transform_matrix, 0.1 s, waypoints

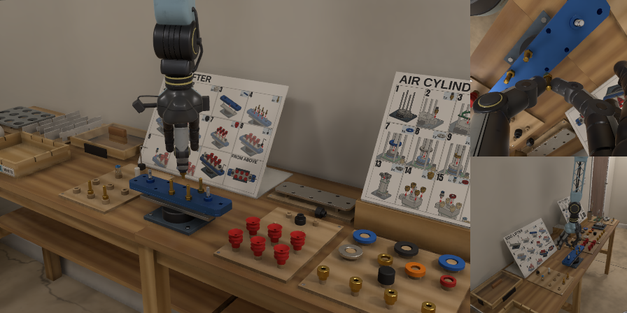R 628 -2 923, 4 3 -100, 79 62 5, 3, tips 0 -15 175, 30 94 176, 0 12 178, -30 97 176. Base. Camera -279 -722 1381, 79 50 -36, 53 -85 -1
matrix: -0.616 0.786 0.040 0.628 0.787 0.616 0.030 -0.002 -0.001 0.050 -0.999 0.923; gripper: 0.003; thumb: 0.000 -0.015 0.175; index: 0.030 0.094 0.176; middle: 0.000 0.012 0.178; ring: -0.030 0.097 0.176
base: 0.000 0.000 0.000

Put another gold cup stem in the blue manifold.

matrix: -0.616 0.787 0.043 0.628 0.788 0.615 0.029 -0.002 -0.003 0.051 -0.999 0.913; gripper: 0.000; thumb: 0.000 -0.008 0.173; middle: 0.000 0.001 0.173
